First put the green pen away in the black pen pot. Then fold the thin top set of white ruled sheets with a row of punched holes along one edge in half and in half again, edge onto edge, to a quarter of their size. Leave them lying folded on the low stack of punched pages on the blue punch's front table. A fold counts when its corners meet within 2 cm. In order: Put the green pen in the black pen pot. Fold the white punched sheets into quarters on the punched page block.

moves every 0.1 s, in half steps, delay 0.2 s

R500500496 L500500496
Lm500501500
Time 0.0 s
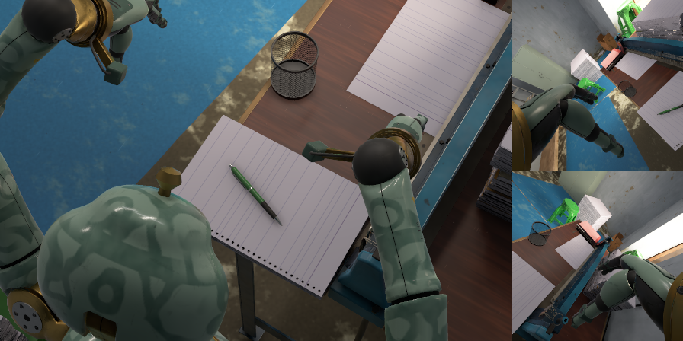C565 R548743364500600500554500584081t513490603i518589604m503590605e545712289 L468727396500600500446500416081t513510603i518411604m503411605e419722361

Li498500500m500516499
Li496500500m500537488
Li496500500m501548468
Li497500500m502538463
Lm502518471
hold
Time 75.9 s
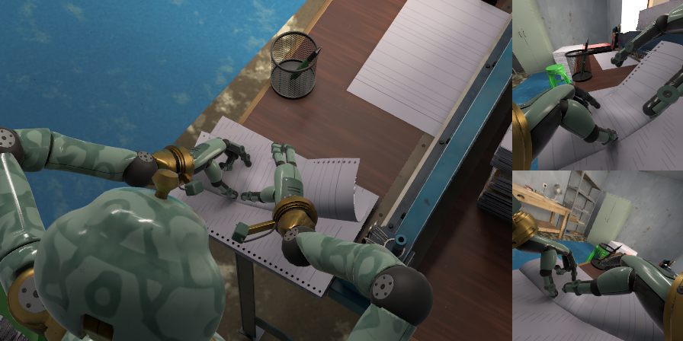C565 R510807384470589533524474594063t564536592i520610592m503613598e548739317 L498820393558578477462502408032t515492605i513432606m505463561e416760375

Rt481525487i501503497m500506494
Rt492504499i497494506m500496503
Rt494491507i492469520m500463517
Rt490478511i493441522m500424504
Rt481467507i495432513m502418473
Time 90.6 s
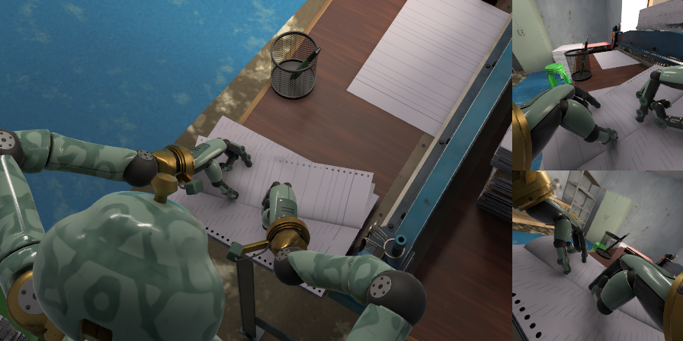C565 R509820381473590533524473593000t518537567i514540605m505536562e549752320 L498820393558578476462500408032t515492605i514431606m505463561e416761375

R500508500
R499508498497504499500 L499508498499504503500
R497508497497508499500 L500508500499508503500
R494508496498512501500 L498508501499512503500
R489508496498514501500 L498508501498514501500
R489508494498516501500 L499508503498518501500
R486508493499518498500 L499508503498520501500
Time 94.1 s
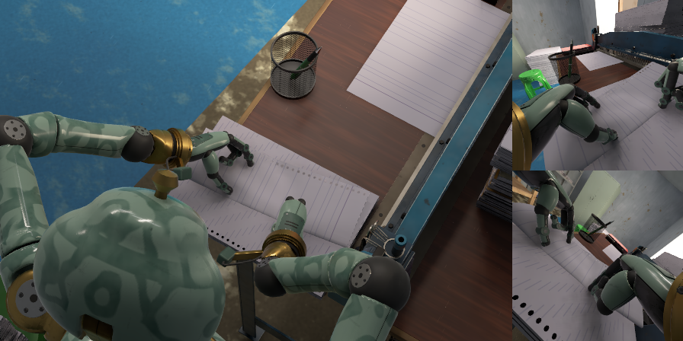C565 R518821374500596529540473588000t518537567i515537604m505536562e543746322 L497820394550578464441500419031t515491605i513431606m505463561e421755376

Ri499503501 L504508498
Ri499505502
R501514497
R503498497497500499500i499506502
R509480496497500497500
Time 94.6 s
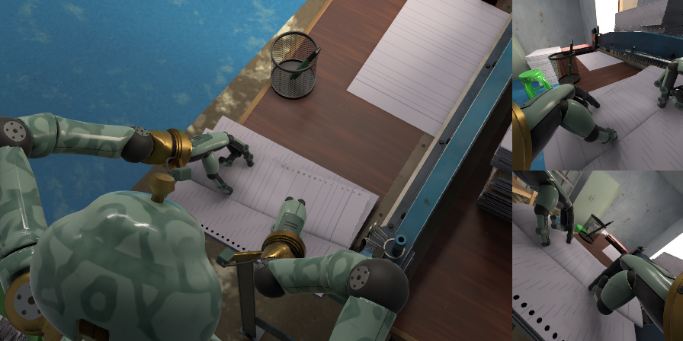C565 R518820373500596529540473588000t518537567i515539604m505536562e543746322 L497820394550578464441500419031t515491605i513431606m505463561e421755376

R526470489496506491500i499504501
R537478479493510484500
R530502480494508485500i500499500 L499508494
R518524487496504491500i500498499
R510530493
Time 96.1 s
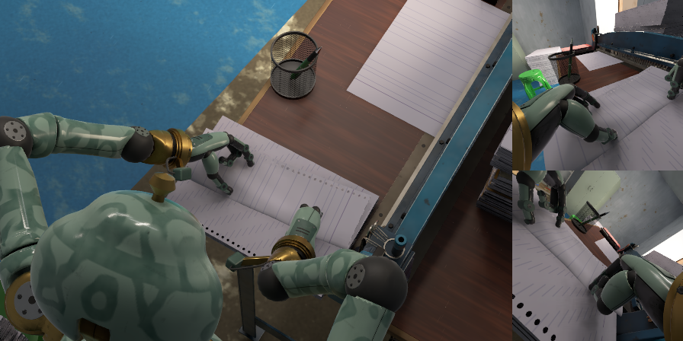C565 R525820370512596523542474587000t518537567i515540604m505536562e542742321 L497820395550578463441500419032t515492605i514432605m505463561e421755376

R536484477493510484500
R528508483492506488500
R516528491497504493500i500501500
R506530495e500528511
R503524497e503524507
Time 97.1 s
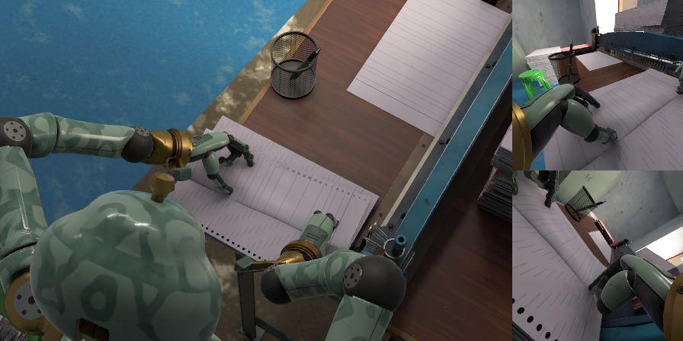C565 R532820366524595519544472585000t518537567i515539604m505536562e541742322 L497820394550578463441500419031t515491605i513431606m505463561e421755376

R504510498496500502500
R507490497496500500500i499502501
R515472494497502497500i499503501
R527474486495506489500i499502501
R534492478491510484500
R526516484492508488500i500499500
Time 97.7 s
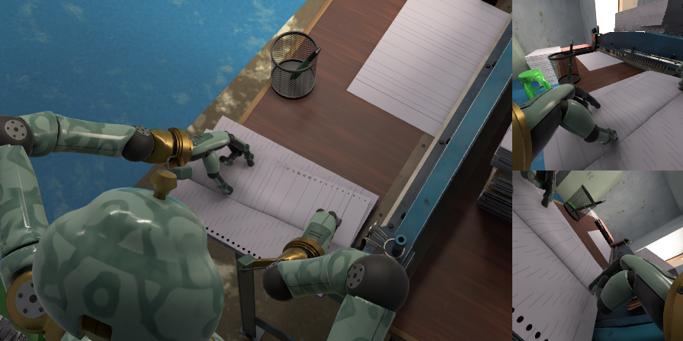C565 R534817365526595516545474585000t518537567i514541605m505536562e541737319 L498820395550578463441500419032t515493605i514433605m505463561e421755376

R510530493i500499500
R503528497
R501520497i500499500
R501518497
hold
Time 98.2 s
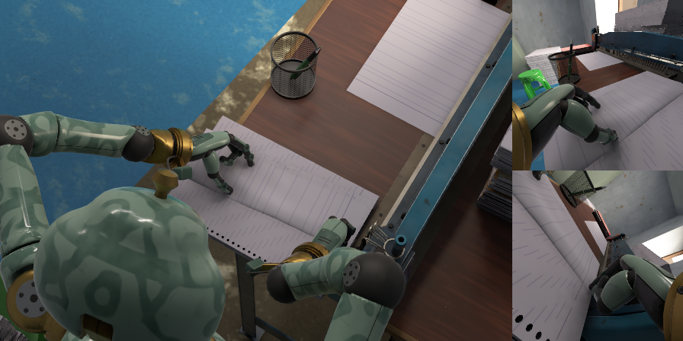C565 R539820363534594511547473584000t518537567i514541605m505536562e540740321 L497820394550578463441500419032t515492605i514432606m505463561e421755376

hold
hold
R502512499
R502504499
R499480498
R494454496502498504500
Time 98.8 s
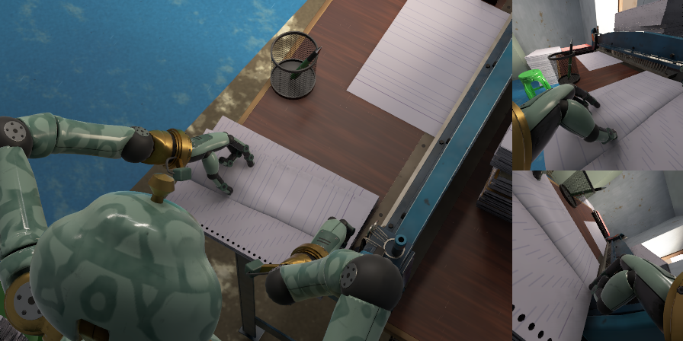C565 R539820363534594511547473584000t518537567i514540605m505536562e540740321 L497820394550578463441500419031t515491605i514431606m505463561e421755376

R474450490508494512500
R458464484511488519500e518476477
R458478484511488519500
R466488489507492516500
R482496493504496509500
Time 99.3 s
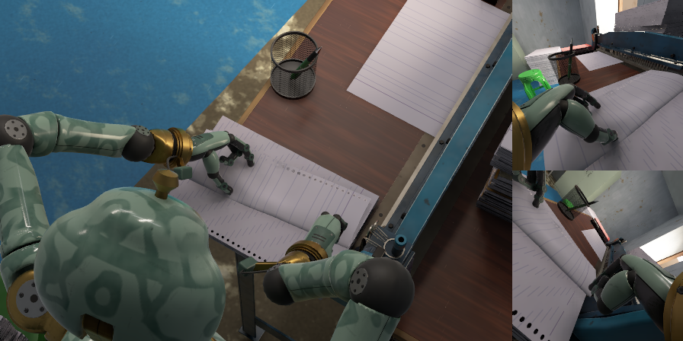C565 R532811361523596518544474586000t518537567i515539604m505536562e543732316 L498820395550578463441500419032t515492605i514432605m505463561e421755376

hold
hold
hold
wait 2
R488504512502496505500
R473508527506492513500
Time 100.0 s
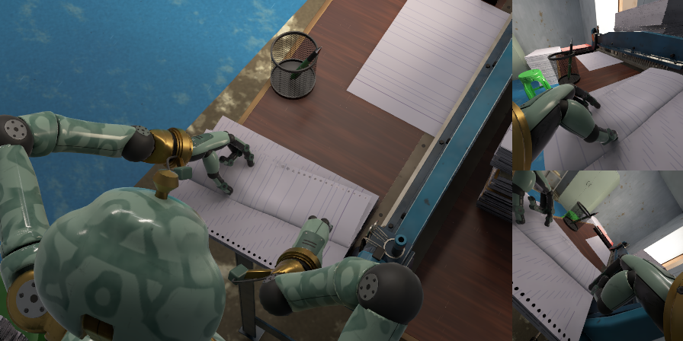C565 R528810360517596521543474586000t518537567i515539604m505536562e544732315 L498820395550578463441500419032t515492605i514432605m505463561e421755376

R458512543509488520500
R447516552511486526500
R445520553511486526500
R453526547510488522500
R470534531508492514500
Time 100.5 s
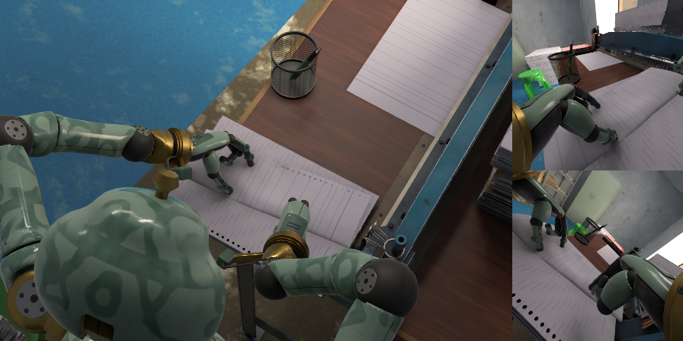C565 R516813372497596529539475589000t518537567i515539604m505536562e543739320 L498820395550578463441500419032t515492605i514432605m505463561e421755376

R488538512505494506500
R496532502
R499524498501500502500
R499516498
R499516498i500502501
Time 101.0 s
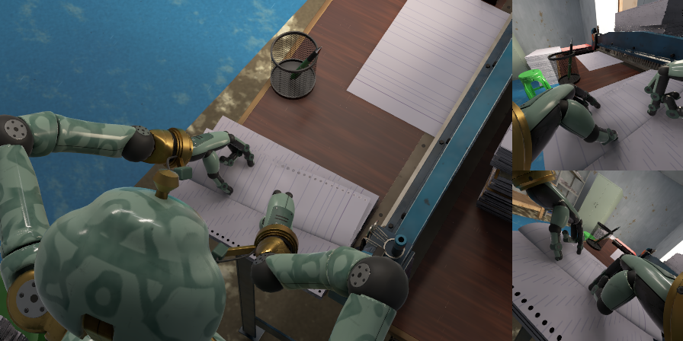C565 R511821377489594533537473589000t518537567i515539604m505536562e543748323 L498820394550578464441500419032t514492605i513432605m505463561e421755376

hold
R500514500
R500502500
R496490502499498503500
R481480511504494509500i499502500e507498497 L501508497
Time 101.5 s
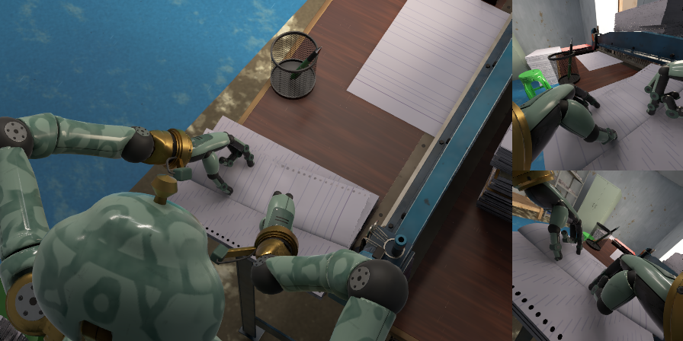C565 R511820377489594532537474589000t518537567i515540605m505536562e543748323 L497820394550578463441500419032t514492605i513431605m505463561e421755376

R469478514506492515500
R474500510506494513500i500501500
R483522505503496507500i500499500
R493526503502498504500i500499500
R500522500
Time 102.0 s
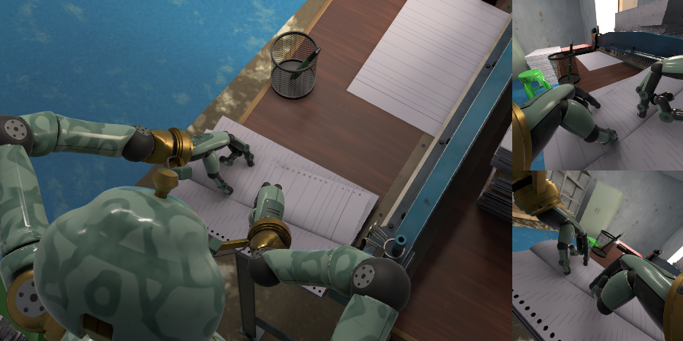C565 R505819380479591535535474590000t518537567i514541605m505536562e543750323 L498820395550578463441500419032t515492605i514432605m505463561e421755376

R500514496
R498516496
Ri500499500
hold
hold
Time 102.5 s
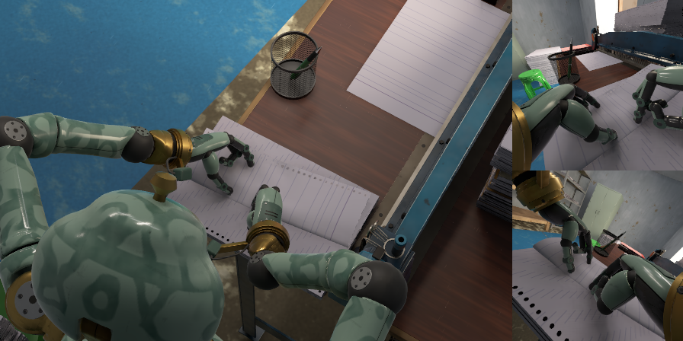C565 R505821380478591536535473590000t518537567i514541605m505536562e543752323 L497820394550578463441500419032t514491605i513431606m505463561e421755376

hold
hold
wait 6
L501496497
L501486497501498502500
L504480494503490503500
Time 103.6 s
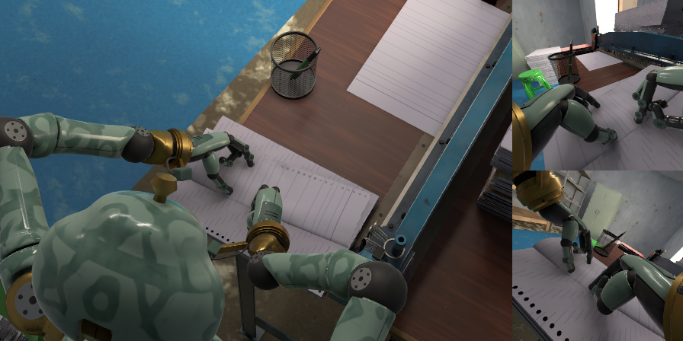C565 R505821380478591536535473590000t518537567i514540605m505536562e543752323 L497820394550578463441500419031t514491605i513431606m505463561e421754376

L503480488509484505500
R500516496 L502494484511482506500t499501500i500497500m500500501
L502508486511484504500
L501520493505490502500
Ri500502501 L501524497
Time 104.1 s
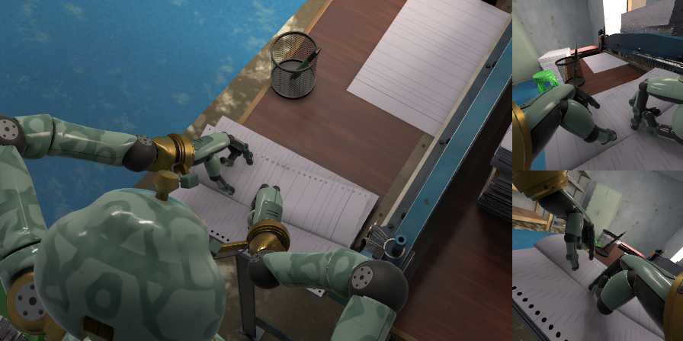C565 R505821381478591536535473590000t518537567i515539604m505536562e543752323 L498817392551582475451503413032t513492605i512431606m505463562e418755375

L502518499
L501512497
R499516498
Lt497501499
L504502498t497502499
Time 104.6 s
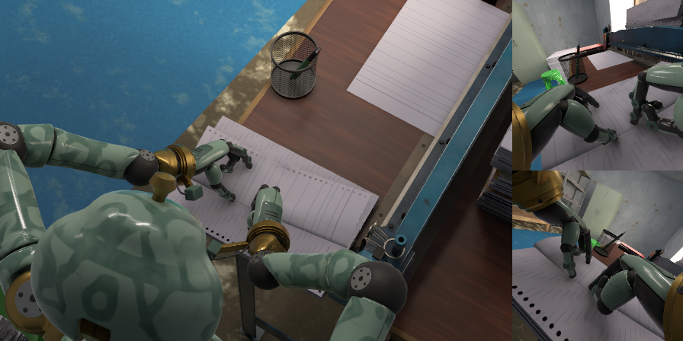C565 R505821380478591536535473590000t518537567i515540605m505536562e543752323 L498820392551583477454504411033t515492605i512429606m505463562e419757376

Ri499502501 L503492501503500501500
L490478507504500505500t497503500
L475470513507498510500
L473488512508498512500t500500501
R500516496 L476514511507500510500t501499500
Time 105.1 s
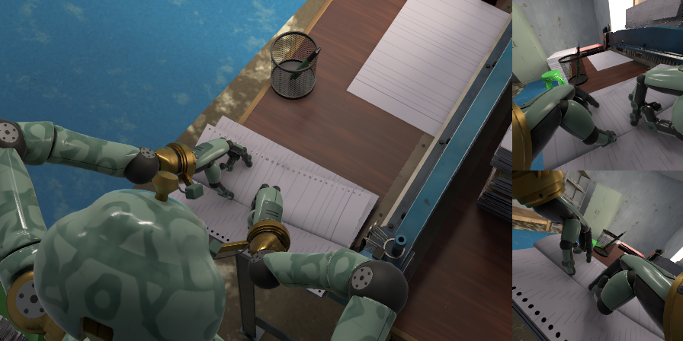C565 R505821381478591536535473590000t518537567i515539604m505536562e543752323 L496817393549585479454504411035t512494604i512429606m505463562e417752375

Ri499503501 L486526508
L497524503501500502500
L502516499
Ri499503501 L501512497
hold
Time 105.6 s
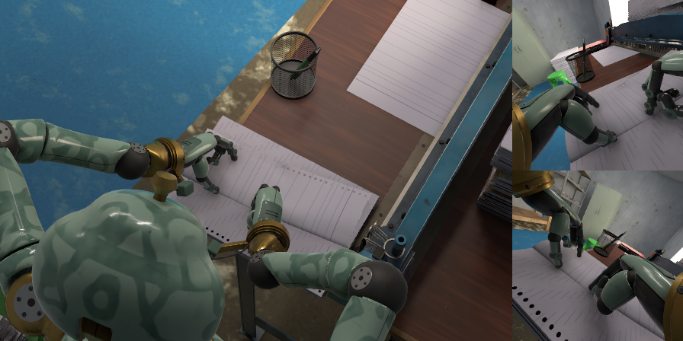C565 R505821380478591536535473590000t518537567i514540605m505536562e543752323 L491820395544588482454505411034t513493604i512429606m505463562e417753375

L504508498
L504498500
L501486502501500502500t497501501e491492495
L488474508505500506500t498501501
R501516497 L475472513508498512500
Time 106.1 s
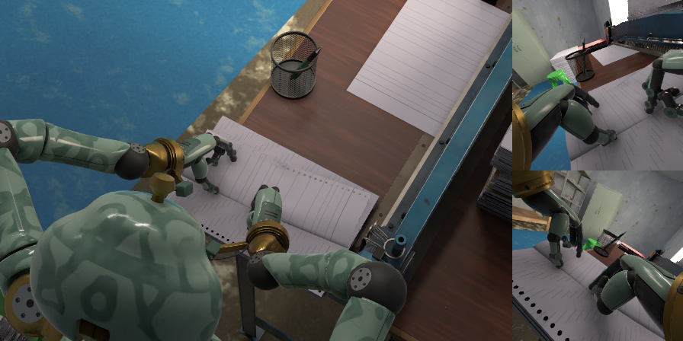C565 R505821380478591536535473590000t518537567i514540605m505536562e543752323 L491819395543588482454504412034t513493604i512429606m505463562e417752374

L473494514508498512500t501500500
L480518509504500509500
L489528505502500505500
Ri499503501 L498526501
L502516499
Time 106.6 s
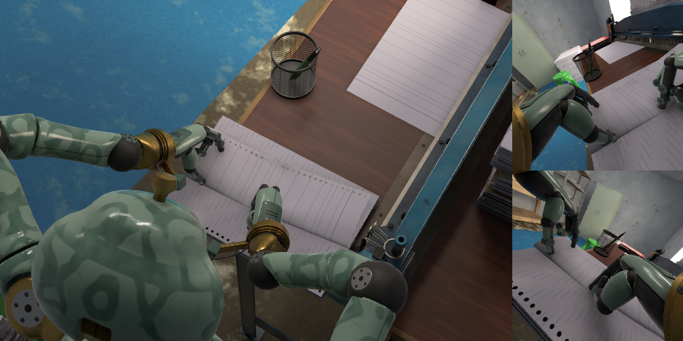C565 R505821381478591536535473590000t518537567i514540605m505536562e543752323 L485818398535592486454504412035t513493605i512429606m505463562e415749373

hold
L502510499
L503508501t498500500
L504498500t498501500
L501486502
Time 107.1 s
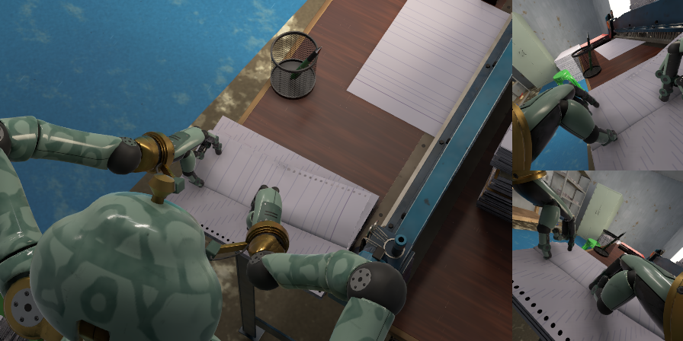C565 R505821380478591536535473590000t518537567i514541605m505536562e543752323 L485820398535593486454504412034t514492604i512429606m505463562e416749374

Ri499501500 L488474508503500501500t498501500
L473474514504500505500t499500500
L477498512
L485522506502500504500t501500500
Ri499500500 L493528503
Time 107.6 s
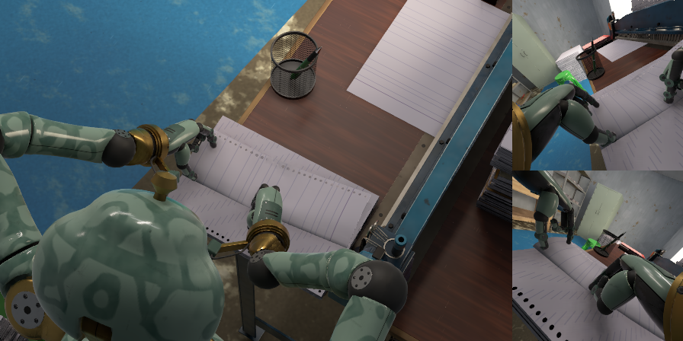C565 R505821381478591536535473590000t518537567i514541605m505536562e543752323 L481816401533594488454505412035t512493604i512429606m505463562e413745371

L498522501
L502514499
Ri499501500
L502510499t499500500
hold
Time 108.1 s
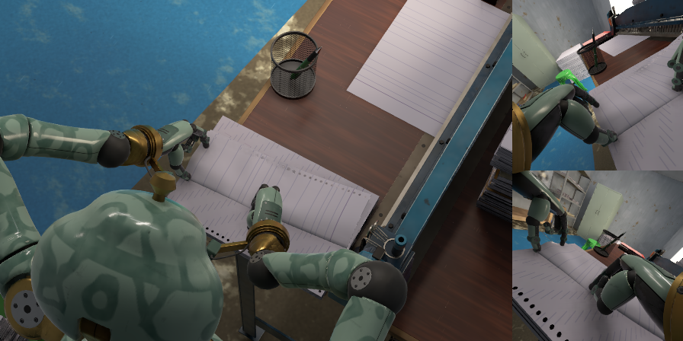C565 R505821380478591536535473590000t518537567i514541605m505536562e543752323 L479820401532594488453505412034t513493604i512429606m505463562e414747372

Ri500498499
Ri500497499
Lt498500501
Ri500497499
Ri501496498
Ri501495498
Ri501494498 Lt497500500
Ri501493497
Ri501492497 L502508499
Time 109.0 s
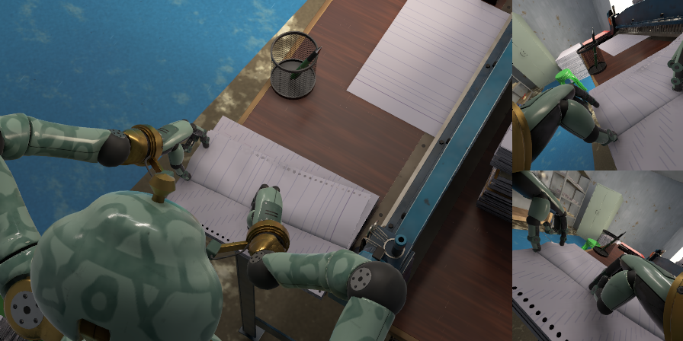C565 R505821381478591536535473590000t518537567i515540604m505536562e543752323 L479820402532594487453504412034t514493605i512429606m505463562e414747372

Ri501493497 L502498499
Ri501492497 L501484502
Ri501494497 L502468504
L499458503
L500462500t501500500
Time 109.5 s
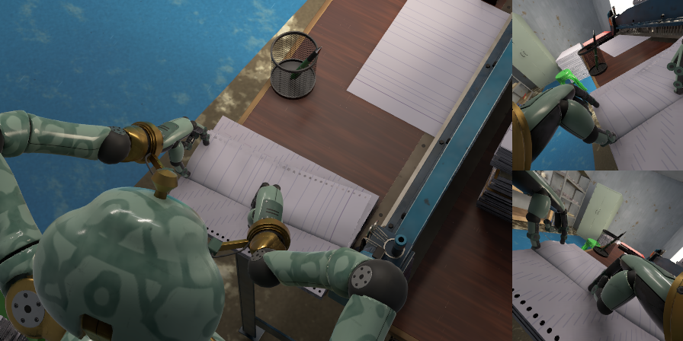C565 R505821381478591536535473590000t518537567i515536603m505536562e543752323 L480817403532594488453504412035t511493605i512429606m505463562e414744371

L500474500
Ri501494497 L500488500t502500500
Ri501493497
hold
Ri501493497
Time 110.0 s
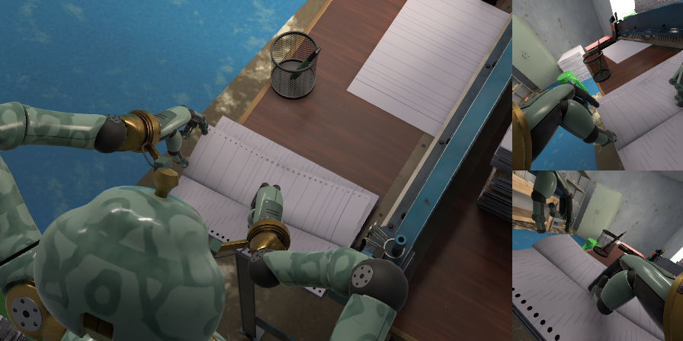C565 R505821381478591536535473590000t518537567i515537603m505536562e543752323 L479811403532594488453505412034t512493605i512429606m505463562e415738369

Ri501494497
Ri501493497
Ri499496498
Ri499497498
hold
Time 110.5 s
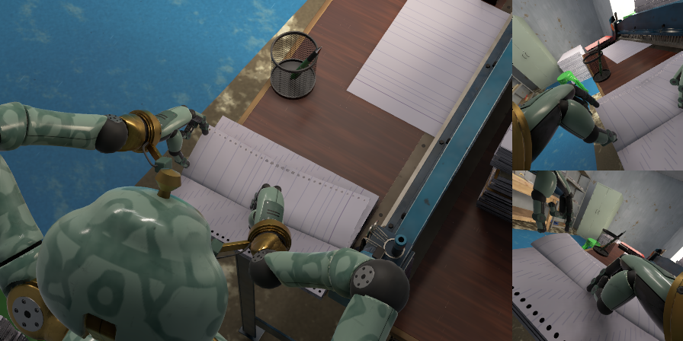C565 R505821381478591536535473590000t518537567i516535603m505536562e543752323 L480811403532594488453505412034t513493605i512429606m505463562e415738369

Ri500498498 L502502499
Ri499499499
Li500501500
R499504494 L494498501498500496500t500491500i500509500
R499490494498498501500i500498499 L485498506495500494500t500498500i500502500
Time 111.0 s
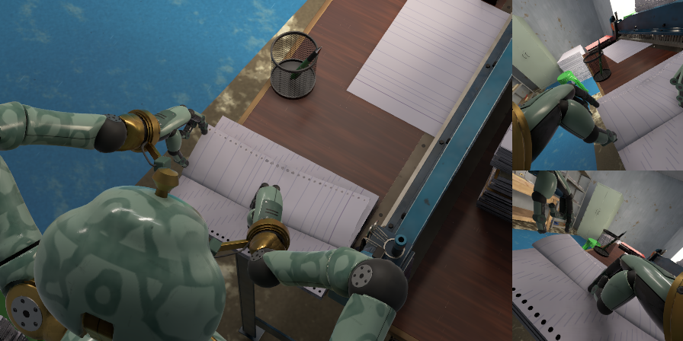C565 R505821381478591536535473590000t518537567i515535602m505536562e543752323 L479811403532594488453505412034t513493605i512429606m505463562e415738369

R489478500498494501500 L469496514489502485500t500501500
R476474506498488501500i500498499 L454494520486502478500t500497500i500505500
R473492508500486500500i499502502 L444496527483502472500t500497500i500505500e501502502
R480518504501490502500i499506503 L442500528483504471500
R492528501501494502500i499506503 L449508529483504471500t500496500i500503500
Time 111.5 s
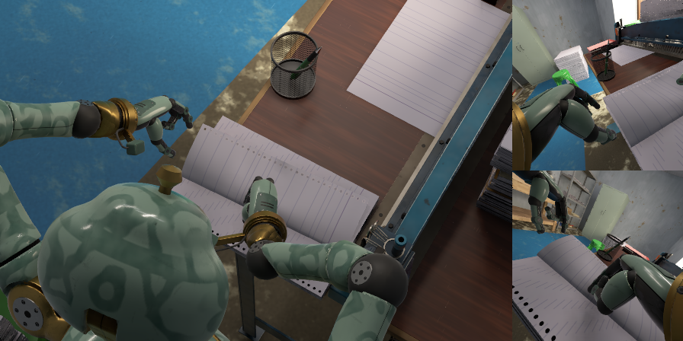C565 R501817382475591532528475593000t518537567i516533601m505536562e541749323 L470810409547585477453502412026t513488605i512436606m505463562e412737367

R497526499i499504502 L456520528481504471500t500498499i500503499
R501518497i499504501 L459526525482504473500t500494499i501508499m500500499
R501518497 L459526527482504473500t500500499i500501500m500500501
Ri499503501 L469522523486502478500t500496500i500503500m500500499
Ri499506502 L481518515490500487500t500500501i500496500m500500501
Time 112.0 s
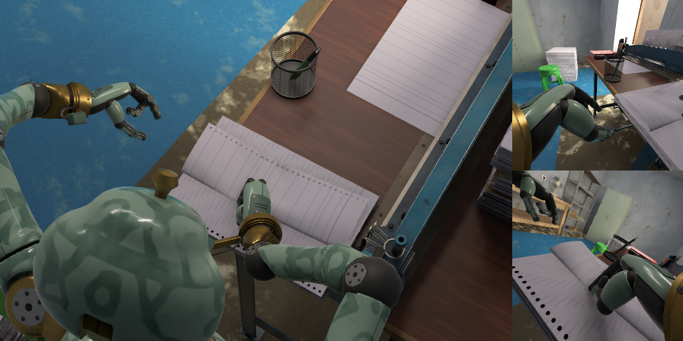C565 R499821383473591533526474593000t518537567i515537604m505536562e541753324 L457814416567564461449500414018t513483604i513442605m505463562e415753374

R501508497 L490510507495500494500t500499500
R501496497i499505502 Li500497500
R489484505500496500500i499506502
R472474510500490500500
R471488509500490500500
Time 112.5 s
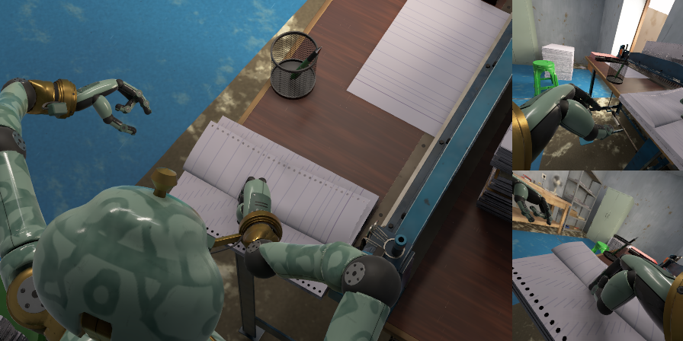C565 R498819384473591531525475594000t518537567i514541605m505536562e541751324 L455817419570557458449500414019t513483604i513438605m505464562e417761375

R479514503500492500500i500498499
R491526500
R499524498i500497499
R501516497i500499500
Ri500498499 L503500497
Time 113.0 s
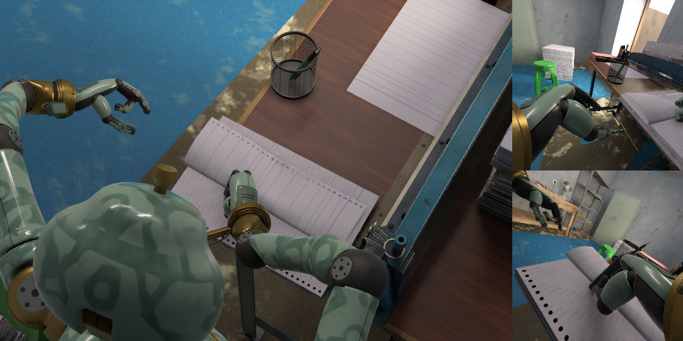C565 R493821386471591530519475595000t518537567i514540604m505536562e538753326 L454816419570557458449500414019t513483604i513438605m505464562e416760375

R501518497i500499500
R502516499
R501506497i500498500
R499492498i500499500e502498499
R488480503500494500500e494490501
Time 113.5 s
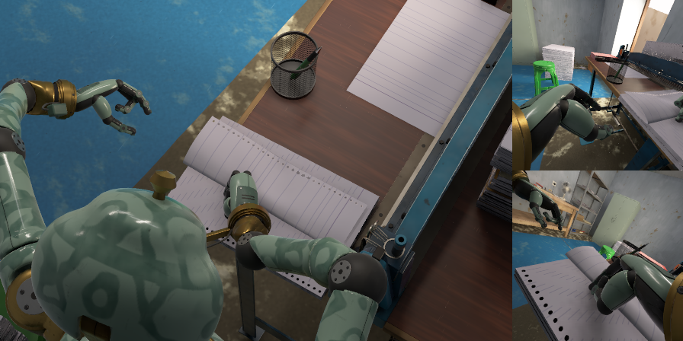C565 R493821386471591530519475595000t518537567i514540605m505536562e537753326 L455816419570557458449500414019t513483604i513438605m505464562e417761375

R474474510500488500500i500501500e480484504
R471492509500490500500
R481516502502494499500
R493526499502496499500i500500501
R499524498i500499500
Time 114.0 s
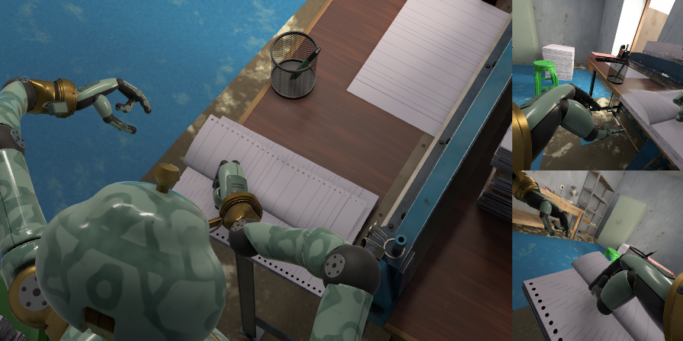C565 R488819389470591527512475596000t518537567i515540604m505536562e534753327 L454816419570557458449500414019t513483604i513438605m505464562e416760375

R503516497i500499500
R503516497498500501500i500501500
Ri500501500
R502516499
R501504497i499502501
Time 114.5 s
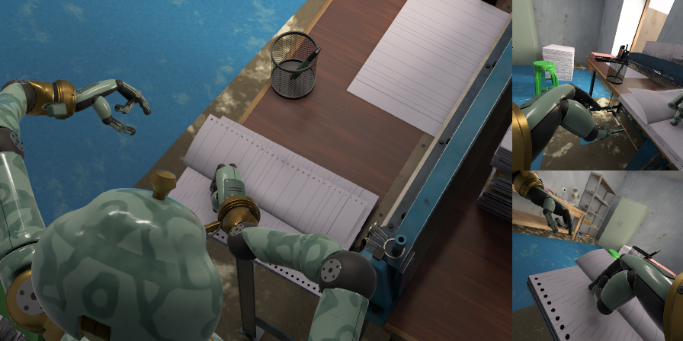C565 R488821389469591528512474596000t518537567i515539604m505536562e534755327 L454816418570557458449500414019t513483604i513438605m505464562e417761375

R499486498i499504501
R487478506500494500500i499502501
R470478511500488500500
R470496507500490500500
R483518501502494499500
